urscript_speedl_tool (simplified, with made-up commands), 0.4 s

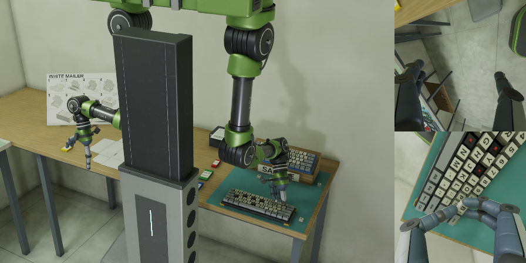R 333 1090 1445, -1 100 3, -20 -3 98, 9, tips 0 -13 128, 12 13 131, -12 13 131. L -517 957 1604, -33 93 14, 67 33 -67, 126, tips 0 75 145, 12 -74 147, -12 -74 147. Base. Camera 1933, 0 47 89, 100 0 0

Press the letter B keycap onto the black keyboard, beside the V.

right: speedl(in_tool([0.161, 0.044, 0.002, -0.05, 0.01, -0.16]), a=5)
right: rq_move(255)
right: set_thumb([0.000, 0.000, 0.000])
right: set_index([0.000, 0.000, 0.000])
right: set_middle([0.000, 0.000, 0.000])
left: speedl(in_tool([-0.001, 0.000, 0.001, 0.00, 0.00, 0.00]), a=5)
left: rq_move(0)
left: set_thumb([0.000, 0.000, 0.000])
left: set_index([0.000, 0.000, 0.000])
left: set_middle([0.000, 0.000, 0.000])
set_base([0.000, 0.000, 0.000])
